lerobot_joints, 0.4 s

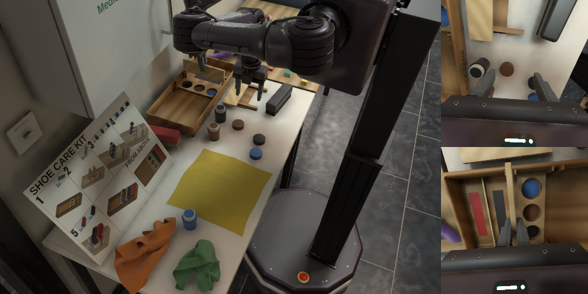R joints 82 6 -125 44 -63 23 128, 578 -136 853, -11 -1 -99, -10 100 0, 7. L joints 81 4 -109 100 -72 -13 -76, 328 -39 892, 0 0 -100, -99 -14 0, 68. Torso joints 821. Base. Camera -113 927 1781, 34 -58 -74, -87 -50 0
{"right_j1.pos": 82.3, "right_j2.pos": 5.8, "right_j3.pos": -125.0, "right_j4.pos": 43.8, "right_j5.pos": -63.4, "right_j6.pos": 23.0, "right_j7.pos": 128.4, "right_grip.pos": 6, "left_j1.pos": 80.8, "left_j2.pos": 4.2, "left_j3.pos": -109.5, "left_j4.pos": 100.4, "left_j5.pos": -72.0, "left_j6.pos": -12.9, "left_j7.pos": -76.2, "left_grip.pos": 62, "t1.pos": 820.8, "forward.pos": 0.0, "left.pos": 0.0, "turn_left.pos": 0.0}

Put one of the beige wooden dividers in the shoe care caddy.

{"right_j1.pos": 81.4, "right_j2.pos": 4.5, "right_j3.pos": -125.8, "right_j4.pos": 41.3, "right_j5.pos": -63.6, "right_j6.pos": 24.3, "right_j7.pos": 127.6, "right_grip.pos": 4, "left_j1.pos": 80.8, "left_j2.pos": 4.2, "left_j3.pos": -109.4, "left_j4.pos": 100.4, "left_j5.pos": -72.0, "left_j6.pos": -12.9, "left_j7.pos": -76.2, "left_grip.pos": 62, "t1.pos": 820.8, "forward.pos": 0.1, "left.pos": 0.0, "turn_left.pos": 0.0}
